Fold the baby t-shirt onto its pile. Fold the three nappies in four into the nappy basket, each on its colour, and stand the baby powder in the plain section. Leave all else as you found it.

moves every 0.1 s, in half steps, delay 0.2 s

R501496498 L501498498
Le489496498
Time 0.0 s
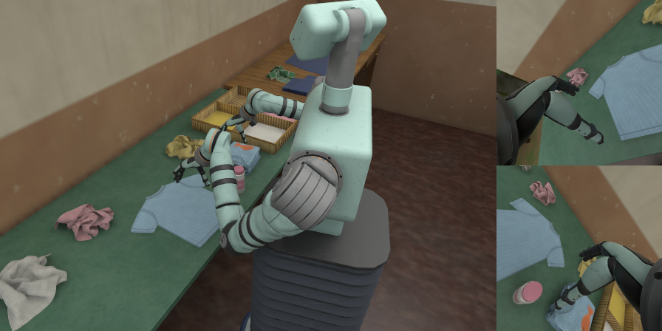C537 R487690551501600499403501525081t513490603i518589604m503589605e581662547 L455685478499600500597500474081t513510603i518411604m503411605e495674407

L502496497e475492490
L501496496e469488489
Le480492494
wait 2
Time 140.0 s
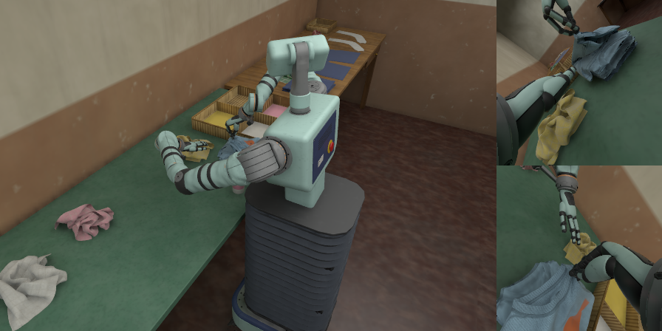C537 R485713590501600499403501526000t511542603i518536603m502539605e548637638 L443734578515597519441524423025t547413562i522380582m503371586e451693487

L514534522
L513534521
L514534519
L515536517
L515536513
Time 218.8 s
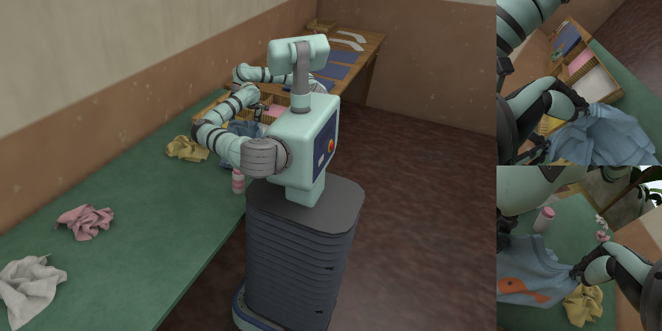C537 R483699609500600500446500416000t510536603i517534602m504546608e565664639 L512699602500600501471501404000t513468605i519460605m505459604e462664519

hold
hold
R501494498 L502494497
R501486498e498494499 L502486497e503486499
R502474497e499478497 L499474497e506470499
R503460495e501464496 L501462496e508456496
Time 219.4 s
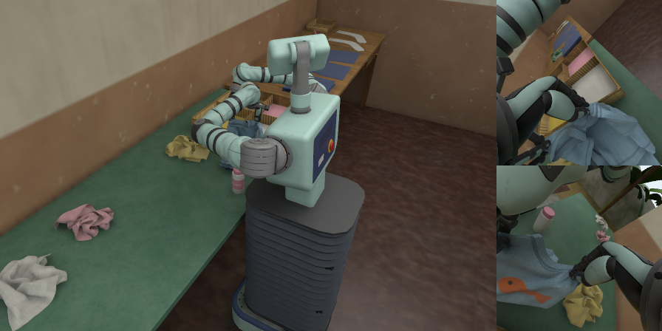C537 R483699609501600500446500416000t510536603i517534602m504546608e565664639 L512698602500600501471501404000t513468605i519460605m505459604e462664519

R503452495e499458494 L503452495502500501500e511448495
R502444497e499452494 L502444497e511444495
R501448498e499454494 L499448497e511448495
R499456497e499458494 L499454497e511452495
R499456497e499458494 L499454497e509452497
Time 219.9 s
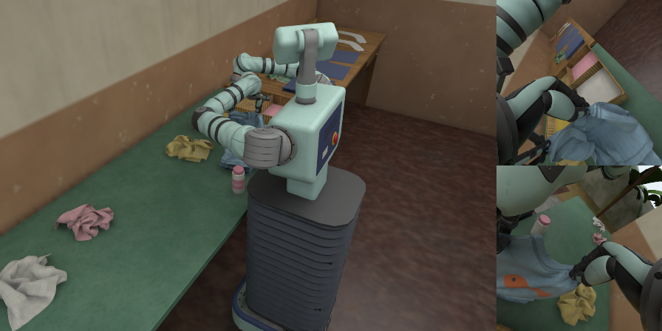C537 R484686609500600500446501416000t510536603i517534602m504546608e565654638 L512686602499600501471501404000t513468605i519460605m505459604e464651518

R499456497e499460494 L499458497e509456497
R499458497e499462494 L501460496e509458497
R501454496e499458494 L501456496e509456497
R502454497e501458496 L501456496e508454498
R501458498e501460496 L501458498e508456498
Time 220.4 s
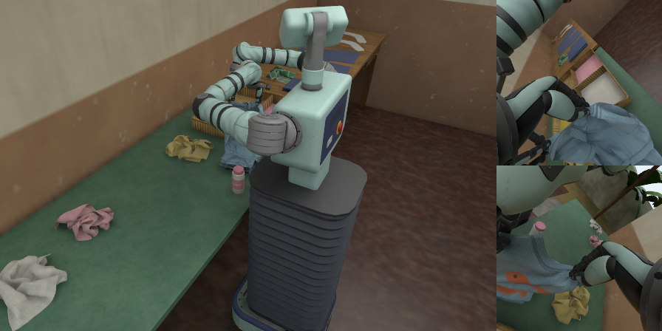C537 R483675609501600500446500416000t510536603i517534602m504546608e565642637 L512674602499600501471501404000t513468605i519460605m505459604e466638517

R499460497e498460496 L501456498e508458498
R499456497e498458496 L499454497e508456498
R499456497e499458497 L501456496e507458500
R502458497e499460497 L501460496500500500500e507460500
R502464497e499464497 L501464496e507462500
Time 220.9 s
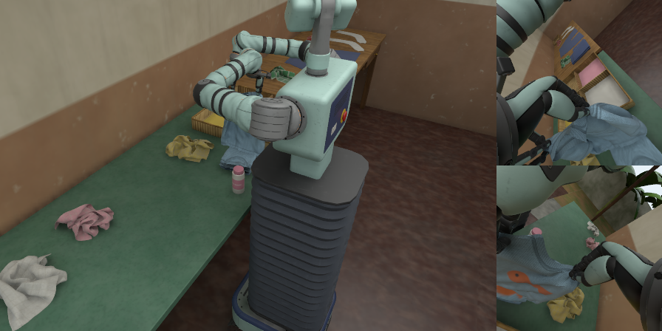C537 R483663609501600500446500416000t510536603i517534602m504546608e565630636 L512663602499600501471501404000t513468605i519460605m505459604e467626516

R499472497e499468497 L502470497e507468500
R499484497e498482499 L501482498e504482501
hold
L501498496
hold
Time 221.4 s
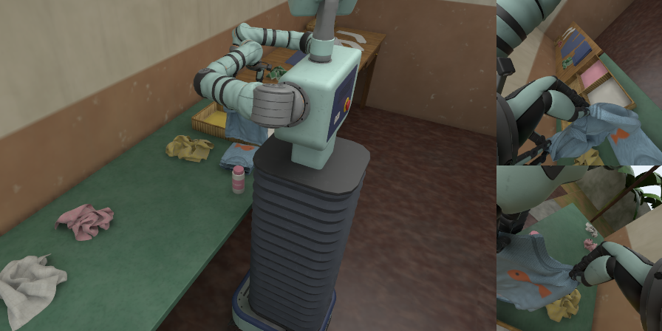C537 R483657609501600500446501416000t510536603i517534602m504546608e565621635 L512656602499600501471501404000t513468605i519460605m505459604e468616515

Li496521488
hold
hold
hold
hold
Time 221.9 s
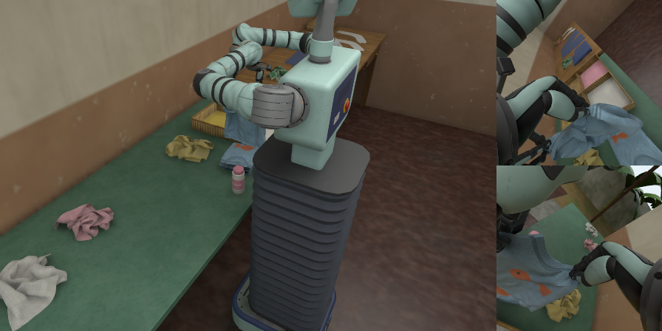C537 R483657609501600500446500416000t510536603i517534602m504546608e565621635 L512656602499600501471501404000t513468605i518460605m505459604e468617515

R495486494 L491488492498502499500
R484476491500498500500 L482478488
R473468489 L471468482500504500500
R466462489500498500500 L464464478500506500500
R463458487500498500500 L463462477500506500500
